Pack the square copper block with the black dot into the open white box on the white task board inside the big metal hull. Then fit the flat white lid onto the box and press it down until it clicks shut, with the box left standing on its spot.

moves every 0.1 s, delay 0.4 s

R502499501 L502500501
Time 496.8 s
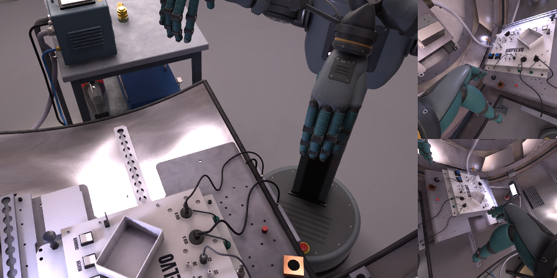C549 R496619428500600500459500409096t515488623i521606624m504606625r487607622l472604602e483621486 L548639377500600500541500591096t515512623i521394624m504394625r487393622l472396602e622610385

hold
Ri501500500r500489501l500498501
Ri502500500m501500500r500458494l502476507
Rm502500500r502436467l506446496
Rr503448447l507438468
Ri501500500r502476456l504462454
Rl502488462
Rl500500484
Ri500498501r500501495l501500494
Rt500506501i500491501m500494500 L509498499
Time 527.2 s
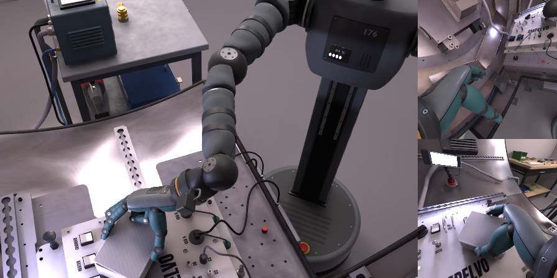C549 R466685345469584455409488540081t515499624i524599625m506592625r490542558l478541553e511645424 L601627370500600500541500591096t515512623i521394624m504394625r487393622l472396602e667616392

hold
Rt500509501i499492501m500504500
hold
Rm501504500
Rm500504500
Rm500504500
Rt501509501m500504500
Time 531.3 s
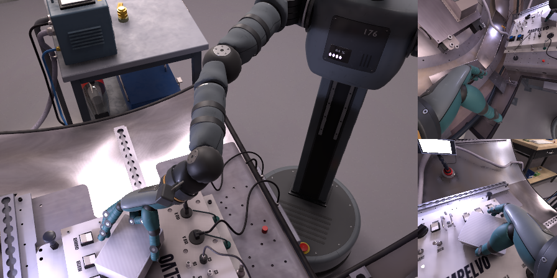C549 R466687345482584450409505541095t513498625i524609623m507608624r490542558l478541553e509645426 L601627370500600500541500591096t515512623i521394624m504394625r487393622l472396602e667616392

R501486502t498498499i498499500
Ri499498500
Rt500501501i499498501
hold
R500500503500499500500t503508502i502491502m501494501r500498508l501498507
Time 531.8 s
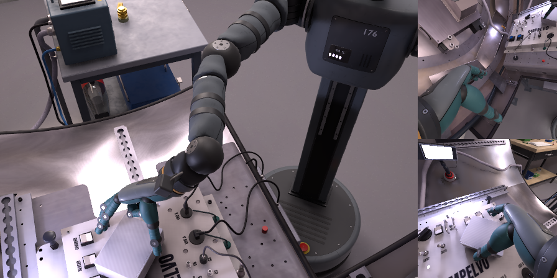C549 R466680346481584450409505542096t513490623i523608623m506609625r490542558l478541553e508641426 L601627370500600501541500591096t515512623i521394624m504394625r487393622l472396602e667616392

R500500503502496501500t503512502i502485502m501488501
R500500502504492502500t502513501i502485501m501486501l500499506
R499500502505488502500i501489500m501488500
R499500502506485503500i500489500m501489500r500500501
R499500502507484503500i500489500m500488500
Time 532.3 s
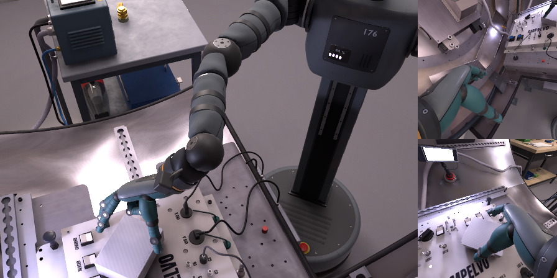C549 R466679346482585450409504540096t514492624i523601625m505607625r490541562l479539556e508641427 L601627370500600501541500591096t515512623i521394624m504394625r487393622l472396602e667616392

R499500501508484503500t500502498i500489500m500488500
R499500500508484504500t500508500i500488500m500488500
R500500500507483504500t500511500i500488500m500488500
R499500501507483503500t500511500i500488500m500488500
R499500501507484503500t500510500i500494500m500487500
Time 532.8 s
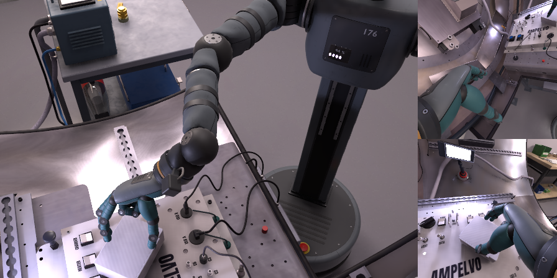C549 R465679346489589456402497519067t515504625i524583626m507588626r490540566l478539560e504640430 L601627370500600500541500591096t515512623i521394624m504394625r487393622l472396602e667616392

R499500501508484504500t500510500i500495500m500494500
R500500501508483504500t500511500m500494500
R500500501507483503500t500505500m500498500
R500500501507484503500t501511497i499494498m500492497r500500499l501500499
R499501501507484504500t500503500i500500499m500499500r500499500l501500500
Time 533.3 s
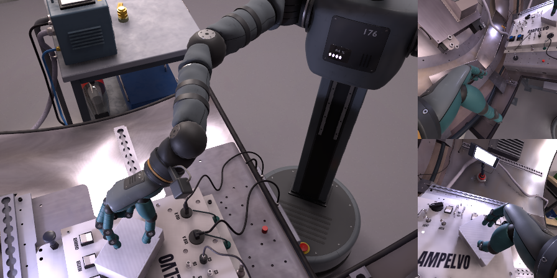C549 R465680345495594467401490487036t515517625i524565626m506569626r490540566l478539560e501640433 L601627370500600500541500591096t515512623i521394624m504394625r487393622l472396602e667616392

R500501500507483504500t500506499i500498499m500498499r500499500
R500501500508484503500t501513496i499495498m499495498r500500498l500500498
R501500500508484503500t500500501i500502501m500502501r500501500l499500500
R501500501506485503500t500497501m500503501l500500501
R501500502505488503500l500500501
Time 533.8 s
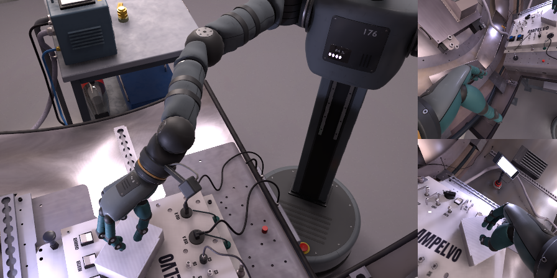C549 R465681345497598480412488455015t516530623i523560624m506561624r490540566l479539559e500640434 L601627370500600500541500591096t515512623i521394624m504394625r487393622l472396602e667616392

R501500502504491502500r500500501
R502500502502494501500
R501500503501497501500
hold
hold
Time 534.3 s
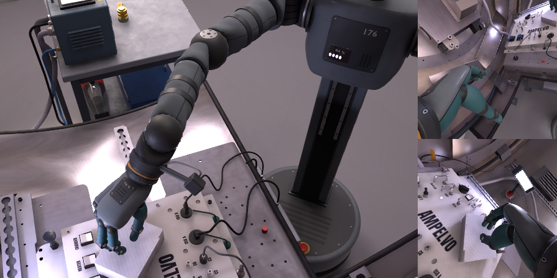C549 R464681345495600492428491431017t515531624i524563625m506563625r490541566l479539560e502639431 L601627370500600500541500591096t515512623i521394624m504394625r487393622l472396602e667616392

hold
hold
hold
R502499503
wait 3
R502503503
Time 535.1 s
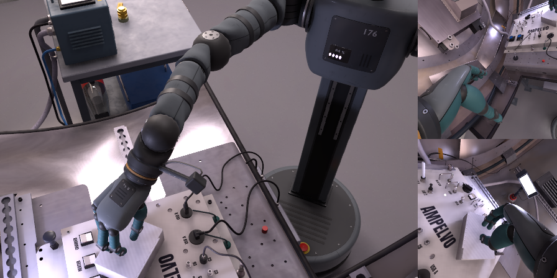C549 R464681345494600494433492426018t515530624i524563625m506563625r490540566l478539560e503639431 L601627370500600500541500591096t515512623i521394624m504394625r487393622l472396602e667616392

R502506504
R501508504
R501507503
R502508503
R502511502
R501513502501500499500
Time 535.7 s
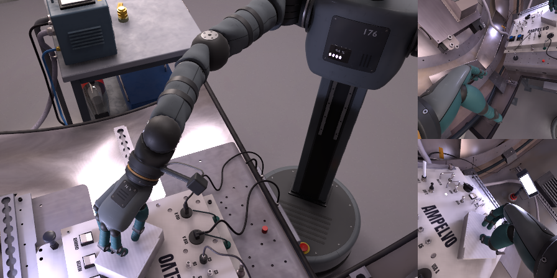C549 R465683345494600494433492427018t515530624i524563625m506563625r490540566l478539560e502640431 L601627370500600500541500591096t515512623i521394624m504394625r487393622l472396602e667616392

R500514502t500498501
Rt500497502
R499514501
Rt501495502
Rt501494502
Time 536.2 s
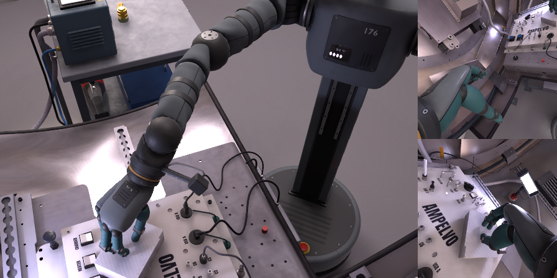C549 R465684345495600493433492427016t515532623i524563625m506563625r490540566l478539560e502641431 L601627370500600500541500591096t515512623i521394624m504394625r487393622l472396602e667616392

R498514502t502494502
R499508502t502493502
R499502502
R499497501t502492502
R501492502
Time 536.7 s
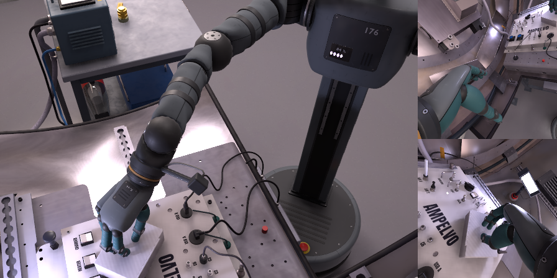C549 R465684345495600493433492426015t514533624i524563625m506563625r490540566l478539560e503641431 L601627370500600500541500591096t515512623i521394624m504394625r487393622l472396602e666616392

R502492503
Rt499502499
Rt499504499
hold
R501498503t499500499i500503500m500503500
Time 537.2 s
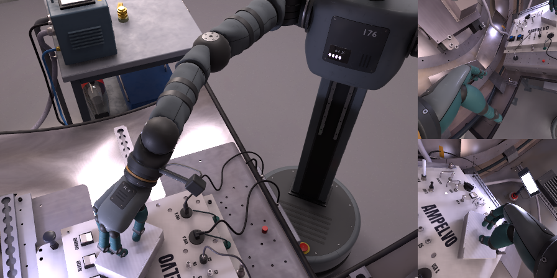C549 R465682345496600495433493426022t516527626i524563625m506563625r490540566l478539560e503640431 L600627369500600501541499591096t515512623i521394624m504394625r487393622l472396602e666616392

R503491506t499493499i500508500m500508500
R504481510t500487500i500513500m500513501
R507472516t500483500i500516500m500516500
R511466522t500482500i500518500m500518500
R514467527t500482500i500518500m500518500
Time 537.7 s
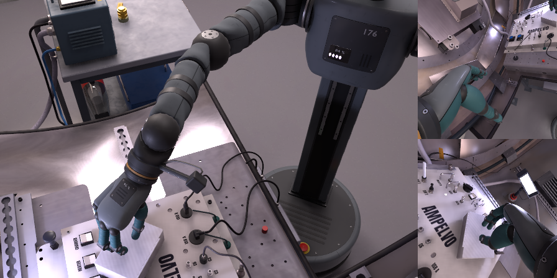C549 R465681345495600494433493426020t515529625i524564626m506564625r490540566l478539560e503639431 L601627370500600500541500591096t515512623i521394624m504394625r487393622l472396602e667616392

R516470528t500482500i500517500m500518500
R515475526t500484499i500513500m500516500
R513481521
R510486516i500505499
R507490511
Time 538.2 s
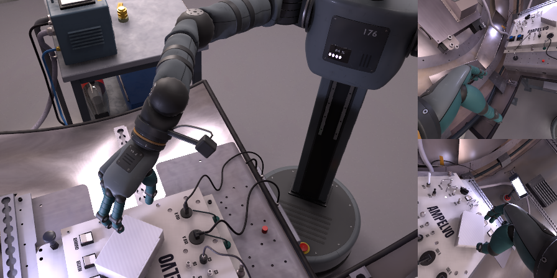C549 R470665355494600494433492427072t515504625i524591626m506590626r490540566l478539560e492631445 L601627370500600501541500591096t515512623i521394624m504394625r487393622l472396602e667616392

R504495506
Ri500501500
hold
hold
hold
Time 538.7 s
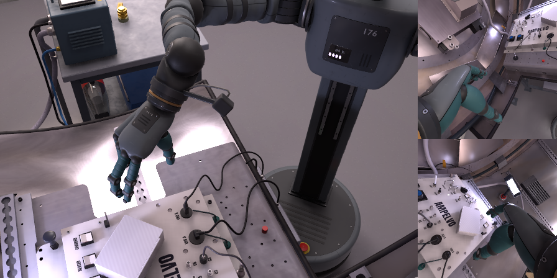C549 R475657364495600494433492427096t515491624i524602625m506603626r490540566l478539560e489628451 L601627370500600501541500591096t515512623i521394624m504394625r487393622l472396602e667616392

hold
R500500500
hold
hold
hold
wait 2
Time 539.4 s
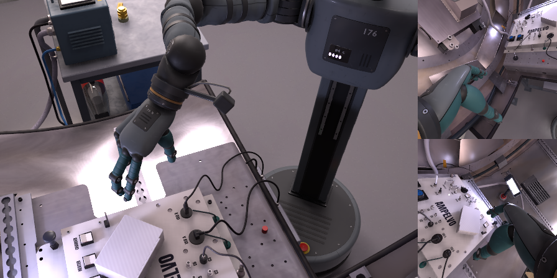C549 R475656364495600494433493426096t515491624i524603625m506603626r490540566l478539560e489628450 L601627370500600500541500591096t515512623i521394624m504394625r487393622l472396602e667616392

hold
hold
hold
hold
hold
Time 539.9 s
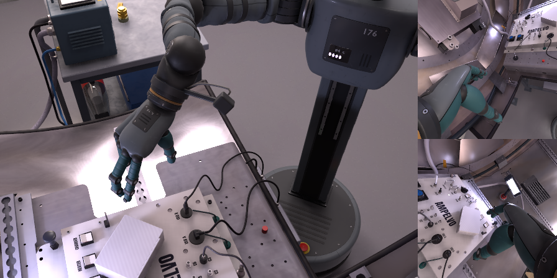C549 R475656364495600494433493426096t515491624i524603625m506603626r490540566l478539560e489628450 L601627370500600500541500591096t515512623i521394624m504394625r487393622l472396602e667616392

hold
hold
hold
hold
hold
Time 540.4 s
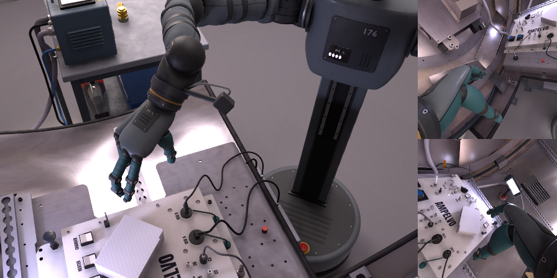C549 R475656364495600494433493426096t515491624i524603625m506603626r490540566l478539560e489628450 L601627370500600500541500591096t515512623i521394624m504394625r487393622l472396602e667616392

done
